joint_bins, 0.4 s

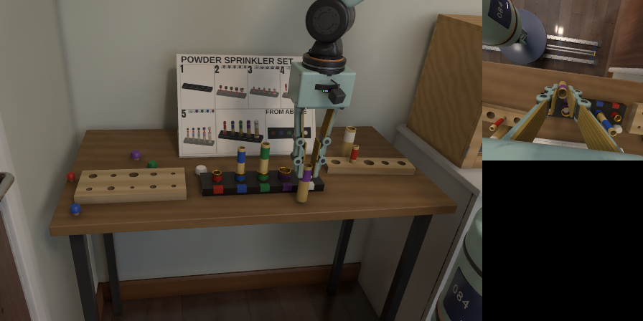R joints 33 19 135 0 26 56, 444 -273 907, 0 0 -100, 100 0 0, 25. Torso joints 20. Base. Camera 766 509 1368, -18 -86 -48, -98 17 6

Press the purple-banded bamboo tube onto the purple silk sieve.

138 122 108 128 155 118 1 128 128 128 128
